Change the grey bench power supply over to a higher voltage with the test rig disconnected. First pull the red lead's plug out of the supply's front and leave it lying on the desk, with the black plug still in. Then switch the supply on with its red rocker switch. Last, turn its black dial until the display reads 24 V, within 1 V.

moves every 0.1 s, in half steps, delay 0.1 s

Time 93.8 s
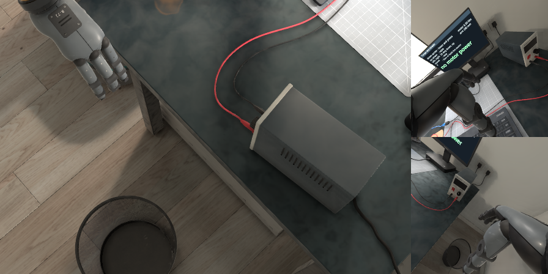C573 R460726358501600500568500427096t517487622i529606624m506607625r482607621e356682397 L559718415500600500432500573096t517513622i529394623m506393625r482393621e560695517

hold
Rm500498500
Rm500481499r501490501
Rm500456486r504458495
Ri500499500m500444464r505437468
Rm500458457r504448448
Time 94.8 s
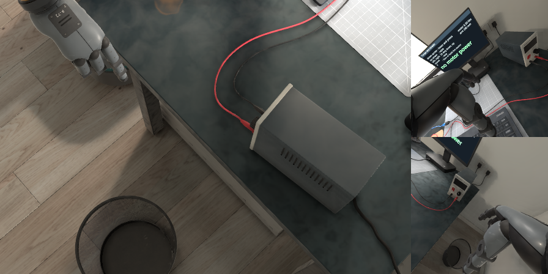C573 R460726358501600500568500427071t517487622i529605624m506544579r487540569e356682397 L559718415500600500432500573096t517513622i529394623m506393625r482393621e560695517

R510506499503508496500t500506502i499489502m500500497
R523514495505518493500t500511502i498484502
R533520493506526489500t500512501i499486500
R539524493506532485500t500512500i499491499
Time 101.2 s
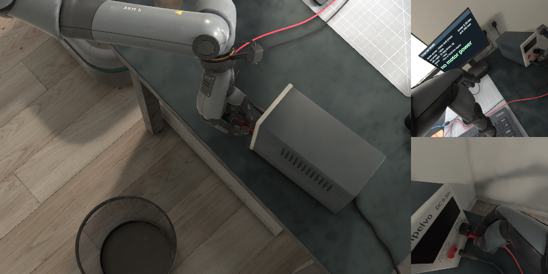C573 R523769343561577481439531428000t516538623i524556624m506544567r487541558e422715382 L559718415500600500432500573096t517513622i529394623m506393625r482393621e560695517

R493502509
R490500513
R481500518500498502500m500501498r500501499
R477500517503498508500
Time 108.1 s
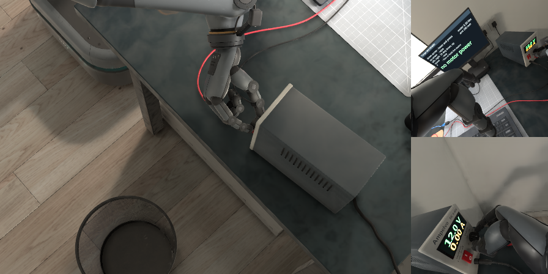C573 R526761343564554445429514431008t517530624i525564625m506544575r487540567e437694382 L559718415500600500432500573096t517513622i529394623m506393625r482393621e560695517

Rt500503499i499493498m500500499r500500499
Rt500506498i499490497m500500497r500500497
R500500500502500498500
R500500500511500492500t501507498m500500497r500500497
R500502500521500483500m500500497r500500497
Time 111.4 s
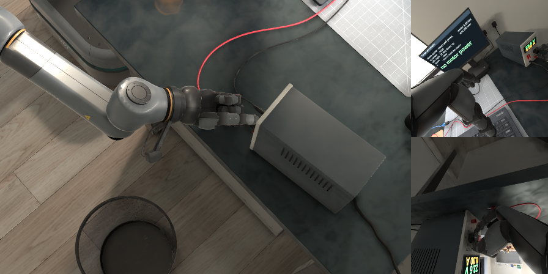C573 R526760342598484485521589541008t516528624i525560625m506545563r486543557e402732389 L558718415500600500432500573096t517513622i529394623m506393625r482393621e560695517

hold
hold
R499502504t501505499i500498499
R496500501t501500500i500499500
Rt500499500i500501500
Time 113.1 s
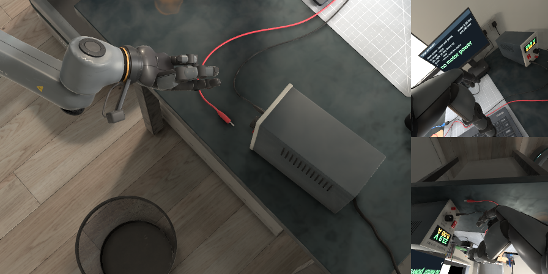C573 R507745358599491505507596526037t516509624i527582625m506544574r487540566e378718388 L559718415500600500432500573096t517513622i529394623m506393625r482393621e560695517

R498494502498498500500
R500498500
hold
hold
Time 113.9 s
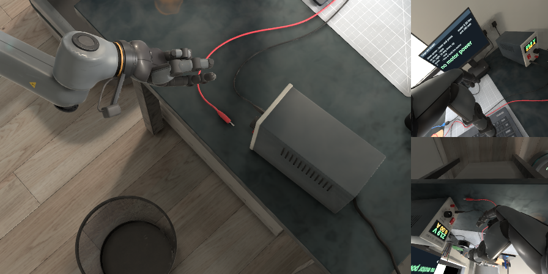C573 R505743359599492508506597524037t516509624i527582625m506544575r487540566e376717388 L559718415500600500432500573096t517513622i529394623m506393625r482393621e560695517

hold
hold
hold
hold
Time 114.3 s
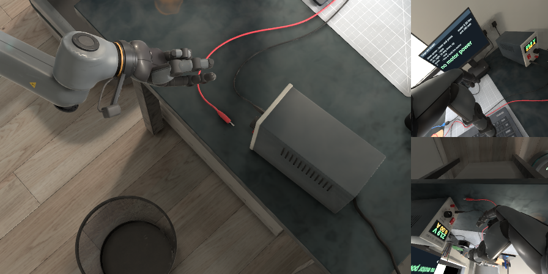C573 R505743359599491508506597524037t516509624i527582625m506544575r487540566e376717388 L559718415500600500432500573096t517513622i529394623m506393625r482393621e560695517

hold
hold
hold
hold
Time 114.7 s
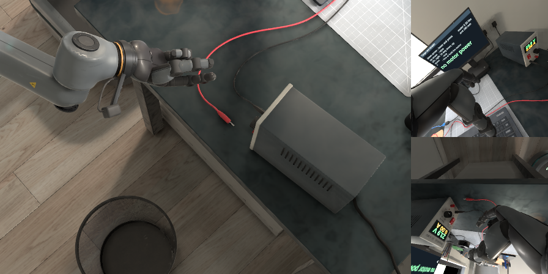C573 R505743359599491508506597524037t516509624i527582625m506544575r487540566e376717388 L559718415500600500432500573096t517513622i529394623m506393625r482393621e560695517

done
